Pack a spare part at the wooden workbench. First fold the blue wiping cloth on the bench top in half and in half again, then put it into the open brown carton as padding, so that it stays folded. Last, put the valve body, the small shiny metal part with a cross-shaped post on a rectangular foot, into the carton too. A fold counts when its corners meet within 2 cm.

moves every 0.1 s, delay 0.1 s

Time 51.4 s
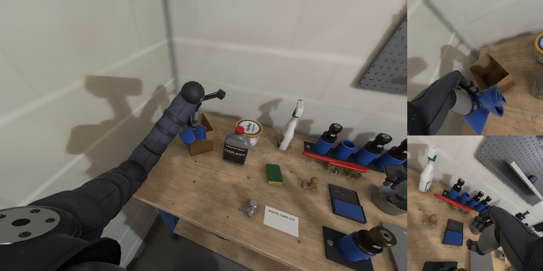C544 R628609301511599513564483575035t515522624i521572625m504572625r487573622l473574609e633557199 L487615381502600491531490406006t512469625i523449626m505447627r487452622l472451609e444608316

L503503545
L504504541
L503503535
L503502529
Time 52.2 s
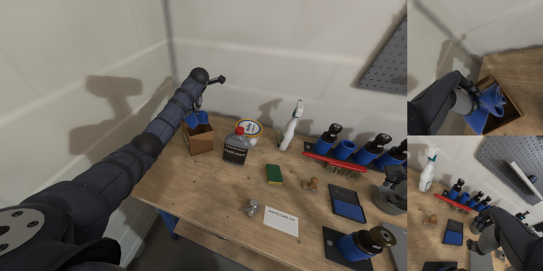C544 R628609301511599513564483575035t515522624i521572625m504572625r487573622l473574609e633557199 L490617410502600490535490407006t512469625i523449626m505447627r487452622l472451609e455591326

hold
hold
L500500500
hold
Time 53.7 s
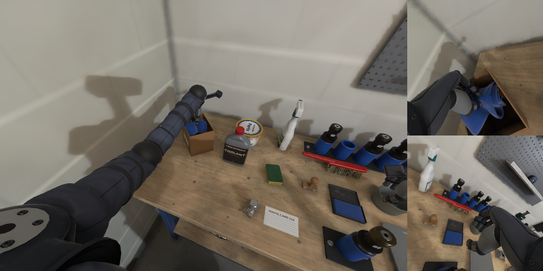C544 R629609301511599513564483575035t515522624i521572625m504572625r487573622l473574609e633557199 L488639411503600491534491406006t512469625i523449626m505447627r487452622l472451609e455599322

L502541499
L502540499
L501538498
L502532498
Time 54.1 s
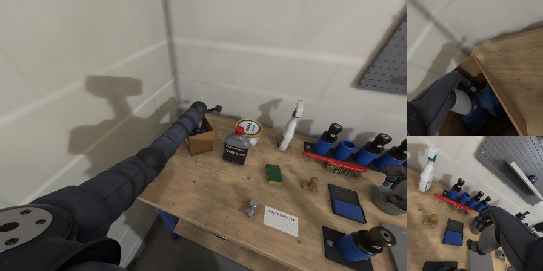C544 R629609301511599513564483575035t515522624i521572625m504572625r487573622l473574609e633557199 L489656411503600491534491406006t512469625i523449626m505447627r487452622l472451609e458602320

L502526499
L501519500
L501514500
L500507499
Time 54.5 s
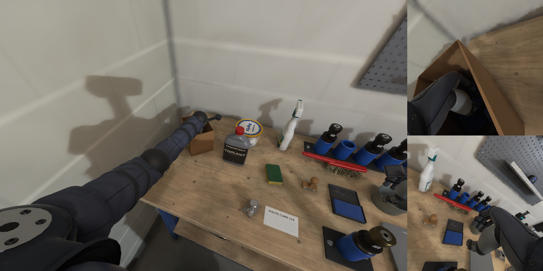C544 R628609301511599513564483575035t515522624i521572625m504572625r487573622l473574609e633557199 L490665411503600492534491406006t512469625i522449626m505447627r487452622l472451609e461601320

L499503499
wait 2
L499501500i497512495m500510495
Lt504484495i498503498m499502497r499493501l498493501
L499501500t503503499i499485501m499489499r499481501l498479502
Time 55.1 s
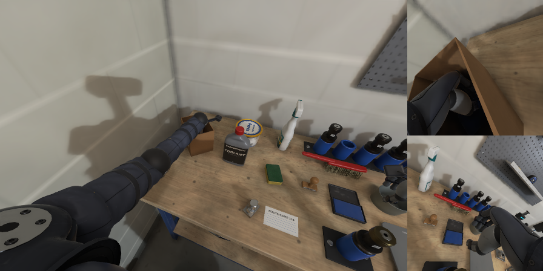C544 R629609301511599513564483575035t515522624i521572625m504572625r487573622l473574609e633557199 L490666411503600492533491406006t512469625i522449626m505447627r487452622l472451609e461601320

L499501500t504516500i500477501m499478500r500471500l500471500
Lt504519500i500475499m500477498r500478500
L499499500t502519500i500478498m500480498r501489499
Lt501513499i500485497m500486497r501493499l501494499
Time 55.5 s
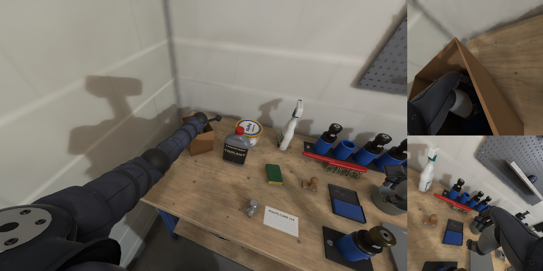C544 R629609301511599513564483575035t515522624i521572625m504572625r487573622l473574609e633557199 L490666410503600492534491406042t515483625i521426626m504425626r487425623l471423610e461601320

L500497500t500502500i500490498
L500489500t500497500i500499500m500500501
L500479500t500494500i500502501m500500501r500500499l501501500
L500470500t500487499i500508501m500503501r500501500
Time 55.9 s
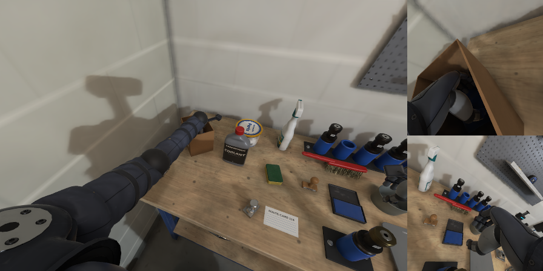C544 R628609301511599513564483575035t515522624i521572625m504572625r487573622l473574609e633557199 L490664410503600492534491406059t516488624i521414624m504415624r488421622l472419609e460602319

L500463500t499499500i500505501m500502500r500499500l500499500e489496504
L500459500t500496500i500504501r500502500l500501500
L500456500t500505501i500500501m500503501r500499500l500498500
L500458500l500499500
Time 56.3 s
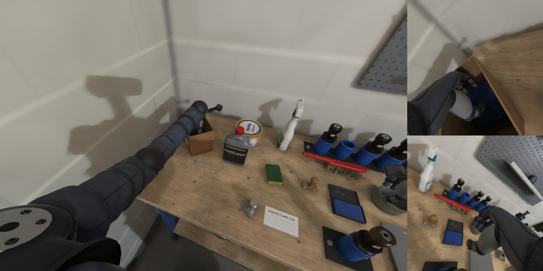C544 R629609301511599513564483575035t515522624i521572625m504572625r487573622l473574609e633557199 L490646410503600492534491406047t515482624i521421625m504418625r488421621l472419609e455600321

L500463500t500504500
L500468500m500501500
L500473500
L500480500
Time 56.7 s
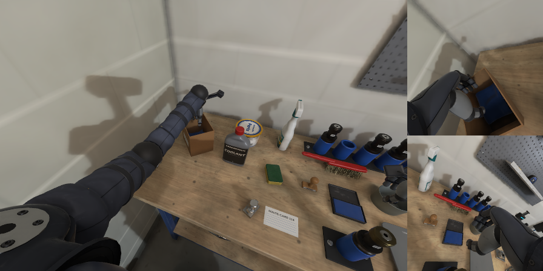C544 R629609301511599513564483575035t515522624i521572625m504572625r487573622l473574609e633557199 L490630410503600492534491406050t515486624i521420626m504421626r488420622l472418609e455596324

L500486501
L500493500
L500497500
hold
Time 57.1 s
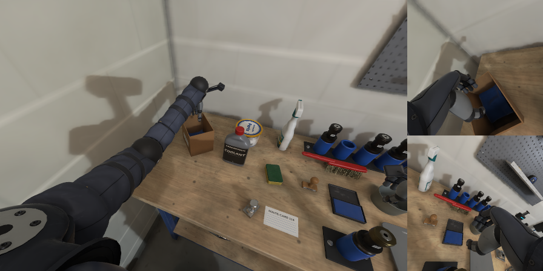C544 R629609301511599513564483575035t515522624i521572625m504572625r487573622l473574609e633557199 L490625410503600492534491406050t515486624i521420626m504421626r488420622l472418609e455595324

hold
hold
L502500489502502500500t500507500i500493500m500493500r500493500l501495500
L505500478504503501500
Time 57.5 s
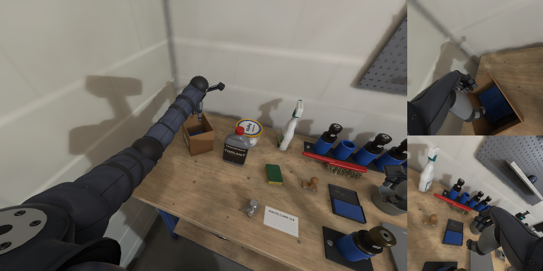C544 R629609301511599513564483575035t515522624i521572625m504572625r487573622l473574609e633557199 L490625410503600492533491406051t515486624i521420626m504421626r488420622l472418609e455595324

L507501468505504502500
L509500461506506501500l500498500
L510501455507506501500l499498500e480528479
L511501452508506502500
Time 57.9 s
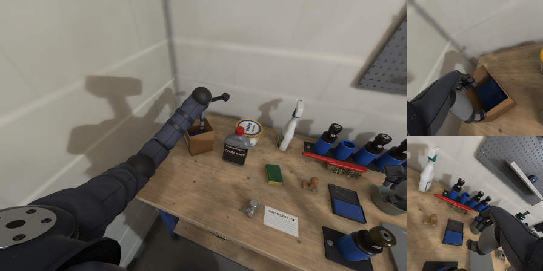C544 R628609301511599513564483575035t515522624i521572625m504572625r487573622l473574609e633557199 L494625393501600503525503403064t515493624i521414626m504414626r488413622l473412609e446609315

L512501452507507502500
L511501452507507502500
L512502453508507502500
L514503453507507502500
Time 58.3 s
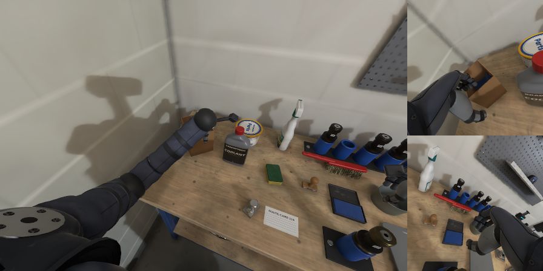C544 R629609301511599513564483575035t515522624i521572625m504572625r487573622l473574609e633557199 L499625372499599516515516402064t515493624i521414626m504414626r488413622l472411609e440618305

L519505456504506502500e499511485
L524508459500505501500e507509489
L528510462498505500500
L531512465497505500500
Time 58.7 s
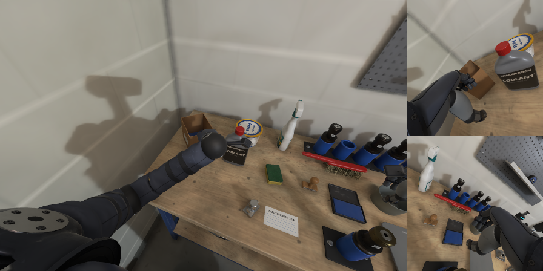C544 R629609301511599513564483575035t515522624i521572625m504572625r487573622l473574609e633557199 L509628354499598519506519402064t515493624i521414626m504414626r488413622l472411609e442623299

L531513466497504500500
L531512466497504500500
L531512466497504500500
L531512466497505500500e521505489
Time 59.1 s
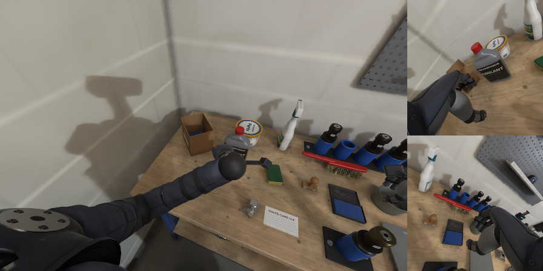C544 R629609301511599513564483575035t515522624i521572625m504572625r487573622l473574609e633557199 L523634338500599515500515401064t515493624i521414626m504414626r488413622l472411609e452627293

L531512465497505500500e520504489
L530513466497504500500e521504487
L528515469495503500500
L525516473494502500500
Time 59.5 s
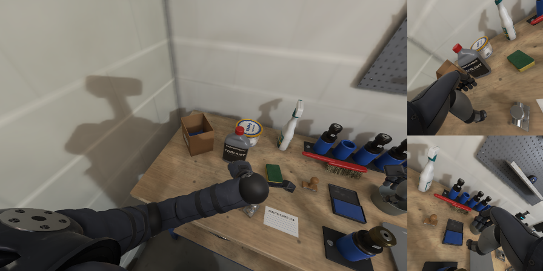C544 R628609301511599513564483575035t515522624i521572625m504572625r487573622l473574609e633557199 L536640323500600510494510401064t515493624i521414626m504414626r488413622l472411609e461628288

L521515478494501500500
L516513483495500500500
L512511487496500500500e508499496
L508508491497500500500e504498503
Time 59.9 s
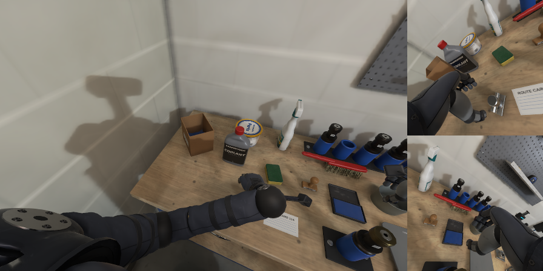C544 R628609301511599513564483575035t515522624i521572625m504572625r487573622l473574609e633557199 L543646315500600502493502400064t515493624i521414626m504414626r488413622l472411609e467629283

L504504496498500500500e501498506
Le500498506
L500500500
hold
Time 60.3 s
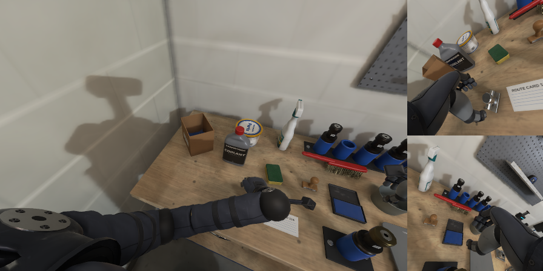C544 R628609301511599513564483575035t515522624i521572625m504572625r487573622l473574609e633557199 L545647314500600500493500400064t515493624i521414626m504414626r488413622l472411609e468628285

hold
hold
L501509500t500494500i500504500m500505500r500505500l500504500
L503517499
L503521499t500494500m500505500r500505500l500504500
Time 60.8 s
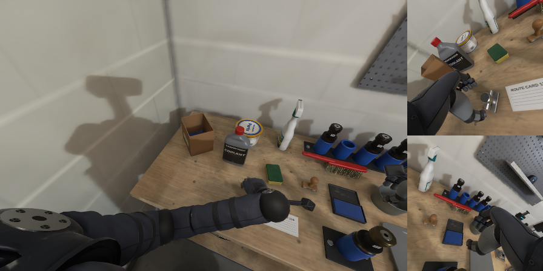C544 R629609301511599513564483575035t515522624i521572625m504572625r487573622l473574609e633557199 L545651313500600500493500400057t515489624i521416626m504417626r488417622l472415610e467629284

L504520499500500499500t500495500i500504500m500505500r500505500l500504500
L503517499t500496500i500504500m500505500r500505500l500504500
L502513499t500496500i500504500m500506500r500505500l500504500
L501506500t500496500i500505500m500506500r500505500l500504500
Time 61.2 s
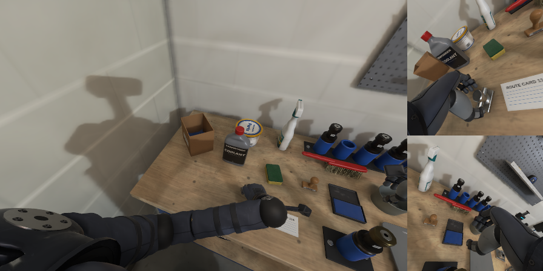C544 R629609301511599513564483575035t515522624i521572625m504572625r487573622l473574609e633557199 L547658313500600500493500400048t515485624i521420626m504422626r488422622l472419610e466630282

Lt500496500i500505500m500506500r500505500l500504500
Li500506500m500506500r500505500l500504500
Lt500496500i500506500m500506500r500505500l500504500
Li500506499m500501499r500505500l500504500
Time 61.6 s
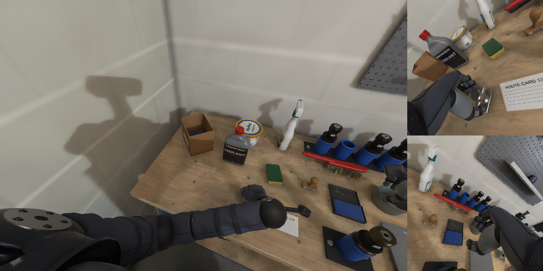C544 R629609301511599513564483575035t515522624i521572625m504572625r487573622l473574609e633557199 L547659313500600500493500400038t515481624i521426626m504429626r488428622l472424609e466630282

Lt500496500i500506499m500500499r500505500l500504500
Lt500496500i500506500r500505500l500504500
Lt500496500i500499500r500505500l500505500
Lt500496500i500498500r500505500l500505500
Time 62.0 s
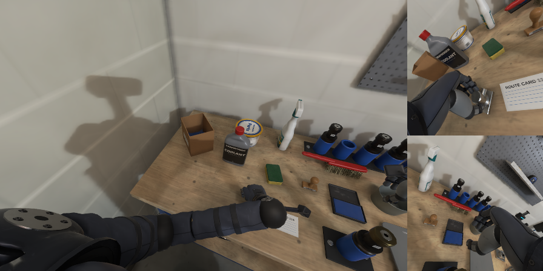C544 R628609301511599513564483575035t515522624i521572625m504572625r487573622l473574609e633557199 L547659313500600500493500400030t515476624i521432626m504430625r488435622l472429609e466630282

Lt500496499i500503499m500501500r500502500l500505500
Lt501487497i500510498m500503499
Lt501479494i500514497m500506499
Lt502477492i499514496m500506498
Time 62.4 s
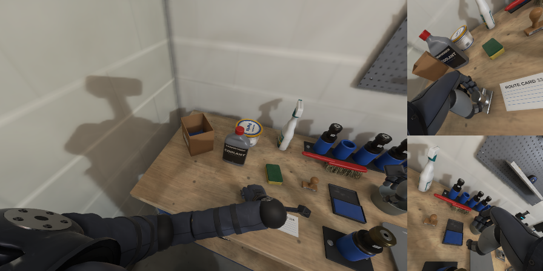C544 R628609301511599513564483575035t515522624i521572625m504572625r487573622l473574609e633557199 L547659313500600500493500400027t515474624i521432625m504431624r488437622l472434610e466630282

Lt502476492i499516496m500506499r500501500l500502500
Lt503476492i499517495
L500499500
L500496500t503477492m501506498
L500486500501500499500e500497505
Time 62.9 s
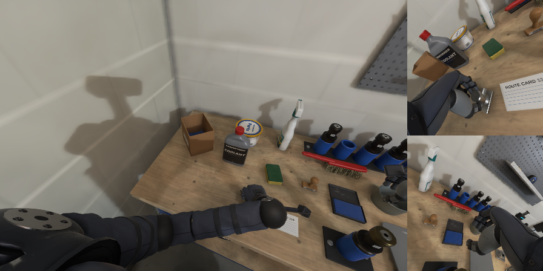C544 R629609301511599513564483575035t515522624i521572625m504572625r487573622l473574609e633557199 L547658313500600500493500400025t515472624i522432625m504432625r488438622l472436610e466630282

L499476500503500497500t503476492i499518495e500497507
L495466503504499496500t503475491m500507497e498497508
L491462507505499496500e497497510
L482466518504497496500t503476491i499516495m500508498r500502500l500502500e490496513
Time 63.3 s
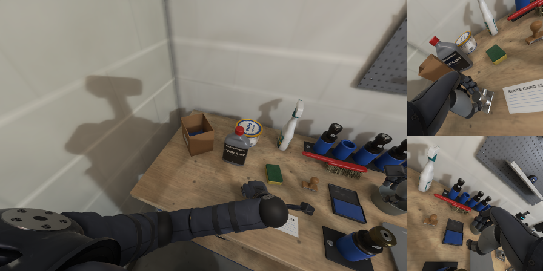C544 R628609301511599513564483575035t515522624i521572625m504572625r487573622l473574609e633557199 L546647314505600505494505400003t516458620i521443623m504436623r488438622l472436610e466628285

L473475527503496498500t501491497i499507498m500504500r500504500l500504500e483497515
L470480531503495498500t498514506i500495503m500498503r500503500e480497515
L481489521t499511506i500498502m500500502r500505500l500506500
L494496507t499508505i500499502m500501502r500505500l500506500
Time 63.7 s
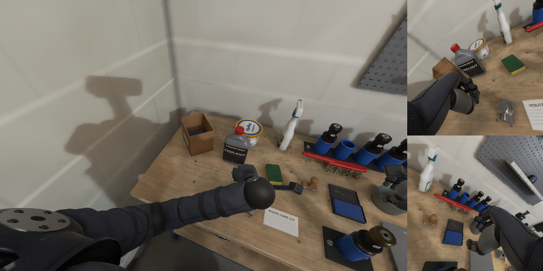C544 R629609301511599513564483575035t515522624i521572625m504572625r487573622l473574609e633557199 L535636326509599511501511401002t516458621i521443624m504439624r488441622l472440610e459627291

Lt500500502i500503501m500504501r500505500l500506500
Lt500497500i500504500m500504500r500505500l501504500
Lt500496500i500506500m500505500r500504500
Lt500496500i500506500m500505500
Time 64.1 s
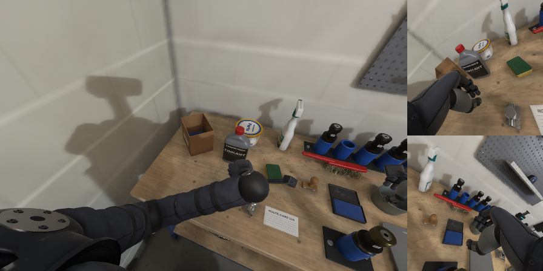C544 R628609301511599513564483575035t515522624i521572625m504572625r487573622l473574609e633557199 L535635326509599511501511401003t515461624i521445626m504443625r488447622l472446610e458627291

Lt500500501i500501500m500499500r500497500l500498500
L502502498499499500500t500512500i500487500m500489500r500485500l500485500
L505505496499498501500t500517500i501481500m500484500r500481500l500480500
L508508494498497502500t500526500i500475500m500476500r500472500l499478501
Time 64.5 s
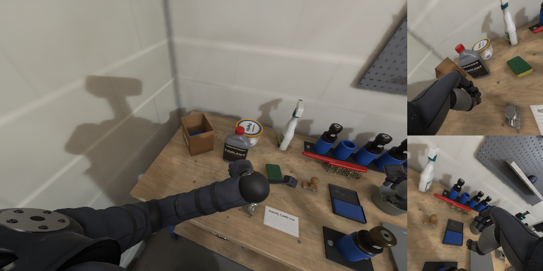C544 R629609301511599513564483575035t515522624i521572625m504572625r487573622l473574609e633557199 L536636325509599510502510400009t515465625i521442626m504439625r488441622l472439610e460627290

L509510493498496502500t500523499i500478499l500483500
L510510492498495501500t500516500m500485500r500486500l501488499
L511511491497495501500m500493500l501491499
L511512491497495502500l500494499e515498497
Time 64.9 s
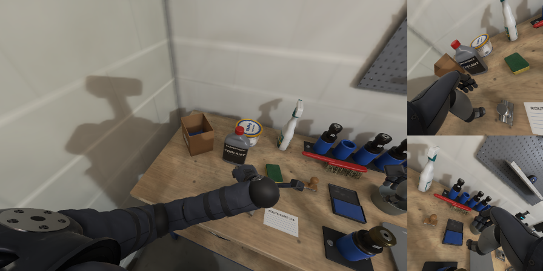C544 R628609301511599513564483575035t515522624i521572625m504572625r487573622l473574609e633557199 L540641322506600507508507401058t515490624i521417625m504417625r488417622l473417610e466628287

L511512491497495502500e513494504
L510510492497495502500e512494505
L509509493497496502500e511495502
L507508495498496501500e509496501
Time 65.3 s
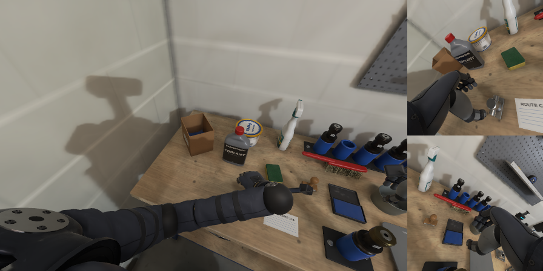C544 R628609301511599513564483575035t515522624i521572625m504572625r487573622l473574609e633557199 L544645318502600503515502401061t515491625i521416625m504415625r488416622l472413609e472625288

L506507495498497501500e508496501
L505506496499498501500e506497503
L504504497499498500500e504497504
L502502498499499500500e502496505
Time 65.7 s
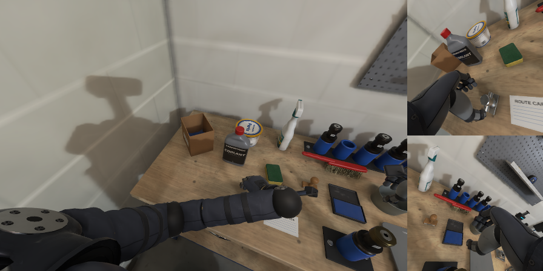C544 R629609301511599513564483575035t515522624i521572625m504572625r487573622l473574609e633557199 L547648316500600501519501402061t515491625i521416625m504415625r488416622l472413609e474624289

Le500496506
L500500500
hold
hold
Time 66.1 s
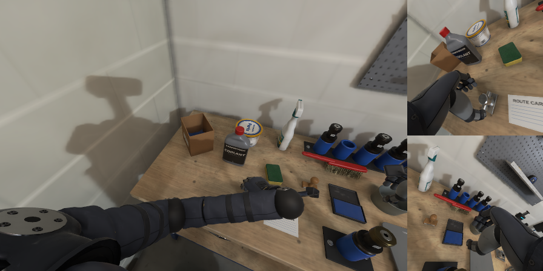C544 R629609301511599513564483575035t515522624i521572625m504572625r487573622l473574609e633557199 L547649316500600500520500402061t515491625i521416625m504415625r488416622l472413609e475623291

L500508500t500499500i500502501m500502500r500502500l500502500e498498505
L500516501t500496500i500506501m500505500r500505500l500505500e496497509
L500519502i500505500m500505500l500505500e496496509
L501519502i500504500m500505500r500505500l500505500e497495509
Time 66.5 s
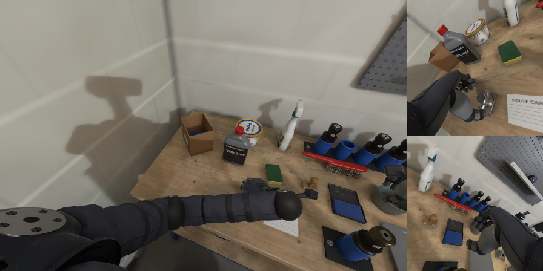C544 R628609301511599513564483575035t515522624i521572625m504572625r487573622l473574609e633557199 L547654316500600500520500402056t515489625i521419626m504418625r488419622l472416609e473622294

L501515501t500496500i500506500m500505500r500505500l500505500e498496507
L500510500i500505500m500505500r500505500l500505500e499498505
L500505500500499500500t500496500i500506500m500505500r500506500l500505500e500499503
Lt500495500i500506500m500505500r500506500l500505500
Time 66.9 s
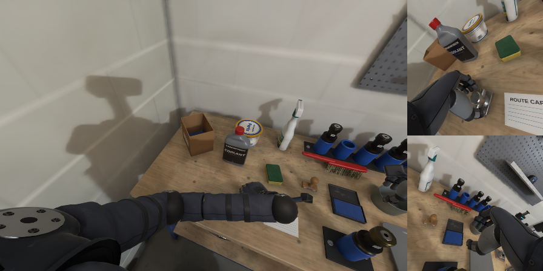C544 R628609301511599513564483575035t515522624i521572625m504572625r487573622l473574609e633557199 L548659316500600500520500402046t515485625i521426626m504424625r488424622l472422609e473620296

Li500506500m500505500r500506500l500505500
Lt500495500i500506500m500505500r500506500l500505500
Lt500494500i500506500m500505500r500506500l500505500
Lt500494500i500506500m500505500r500506500l500505500
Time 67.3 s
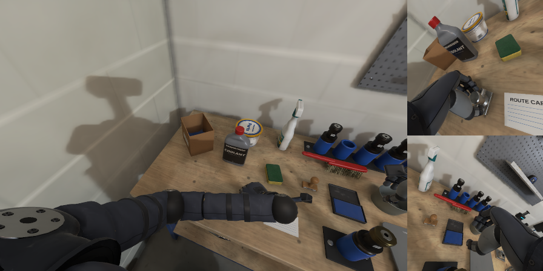C544 R628609301511599513564483575035t515522624i521572625m504572625r487573622l473574609e633557199 L548659317500600500521500402034t515480625i521433626m504430625r488432622l472429609e473620296

Lt500494500i500502500m500505500r500506500l500505500
Lt500498500m500505500r500506500l500505500
Lt500492498i500506498m500502499l500507500
Lt501480494i499513496m500504497
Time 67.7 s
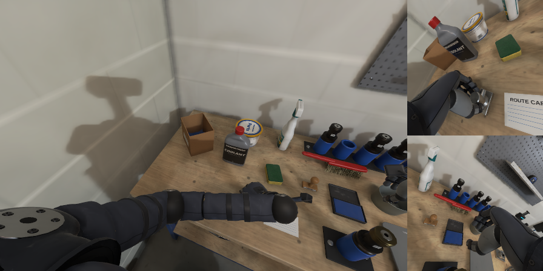C544 R629609301511599513564483575035t515522624i521572625m504572625r487573622l473574609e633557199 L548659317500600500521500402028t515477625i521434626m504434626r488438622l472434609e473620296

Lt502475492i499515495m500506497
Li499514496
Li499515496m501508498r500501500
Lt502477493i499516495
hold
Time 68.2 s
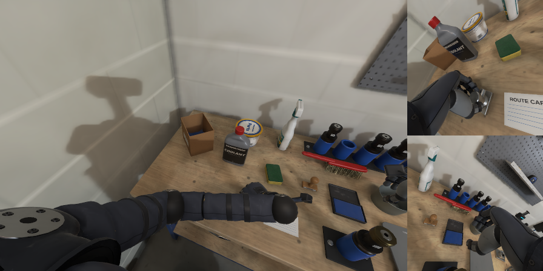C544 R629609301511599513564483575035t515522624i521572625m504572625r487573622l473574609e633557199 L548659316500600500521500402025t515474624i521435626m504433626r488441622l472439609e473620296

Lt502476493m500508497
L500499500500501500500t502475492i499517495
L498493501501502499500t502474491i499517494
L496485503502504497500t502473491m501509497
L493475506503506494500t502472490i500517494m501510496
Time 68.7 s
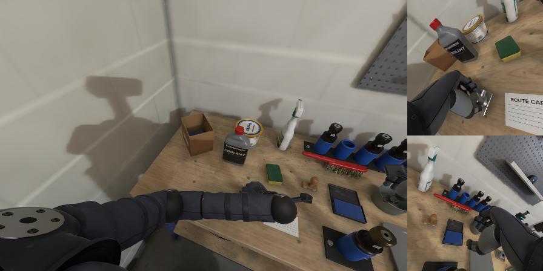C544 R628609301511599513564483575035t515522624i521572625m504572625r487573622l473574609e633557199 L547658317501600501519501402024t515474624i520436626m503433626r488442622l472439609e472620296

L488469510505507493500
L482468516505505495500t503470489i499518493
L477472522503501497500t503471489m500511495e475492518
L473475526502499497500i498515494m501513495e474491517
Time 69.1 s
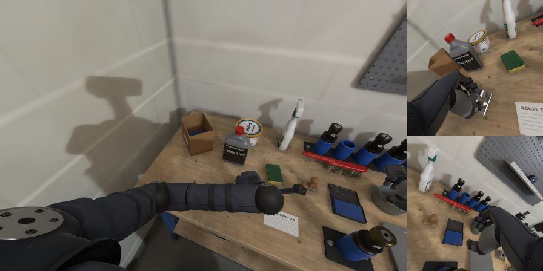C544 R629609301511599513564483575035t515522624i521572625m504572625r487573622l473574609e633557199 L542645323510599507511506401021t515472624i521439625m504433626r488442622l472439609e463619302

L472478527502498497500r500500499e472491514
L471478527502497498500r500502499e473491513
L471478528502497498500r500503498e473491512
L471479528502498498500r500504498e472490510
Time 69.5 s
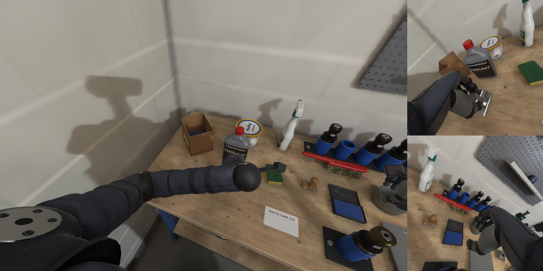C544 R629609301511599513564483575035t515522624i521572625m504572625r487573622l473574609e633557199 L528634336514598511515509402021t516472624i520439625m504433626r488442621l472439609e448614310

L471479528502498498500e472489509
L471478527502498498500e473489508
L471478527502497498500t501472490r501501500e474488508
L472479527502497498500
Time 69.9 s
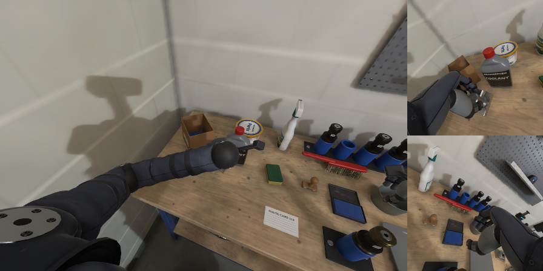C544 R629609301511599513564483575035t515522624i521572625m504572625r487573622l473574609e633557199 L517626347517598514518511402021t516472624i520439625m504433626r487443620l472439609e439611313

L472480527502498498500
L473480529503498497500
L474482533502497498500
L478488538498497501500
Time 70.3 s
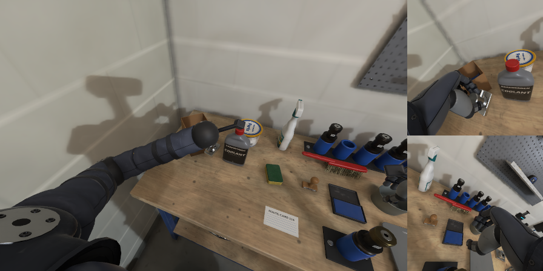C544 R629609301511599513564483575035t515522624i521572625m504572625r487573622l473574609e633557199 L504617362520596518523513404021t516472624i520439625m504433626r488443621l472439609e426604315

L483493542494497503500e499483512
L488497543492497504500e506482514
L490499544493497504500
L490499544493497504500
